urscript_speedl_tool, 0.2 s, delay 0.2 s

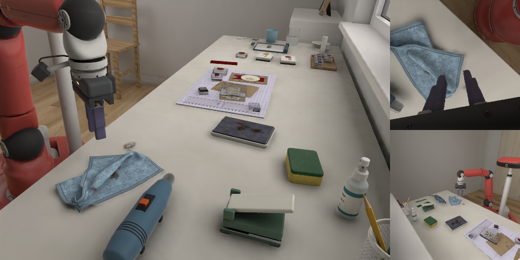R -196 313 575, 0 100 0, -57 0 82, 30. Camera 1134, 2 47 88, 100 -3 0

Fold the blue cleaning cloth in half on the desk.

speedl(in_tool([-0.006, 0.010, 0.014, 0.01, 0.01, -0.03]), a=5)
rq_move(185)
